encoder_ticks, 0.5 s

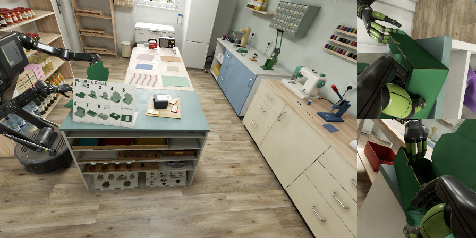R joints 7 30 -17 122 49 -58 -7, 435 -100 901, 21 34 -92, 72 59 38, 36, tips 15 18 125, 21 67 125, 4 72 125, -12 76 122, -28 78 109. L joints 60 21 -45 53 93 -84 -122, 597 103 903, 42 -33 -85, 63 77 1, 5, tips 14 -33 125, 19 -54 125, 4 -52 125, -12 -49 120, -27 -52 110. Torso joints 442. Base. Camera 1001 -1381 1701, 21 75 -63, 98 -17 12
2127,2385,1858,3436,2605,1390,1964,36,15,18,125,21,67,125,4,72,125,-12,76,122,-28,78,109,2727,2284,1541,2649,3107,1095,655,5,14,-33,125,19,-54,125,4,-52,125,-12,-49,120,-27,-52,110,442,0,0,2048

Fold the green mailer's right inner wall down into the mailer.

2147,2333,1841,3418,2532,1378,2021,47,15,19,124,21,84,126,4,78,126,-12,76,122,-28,78,109,2725,2280,1539,2647,3109,1092,652,0,17,-57,115,20,-44,120,4,-49,122,-12,-49,120,-27,-52,110,442,0,0,2048
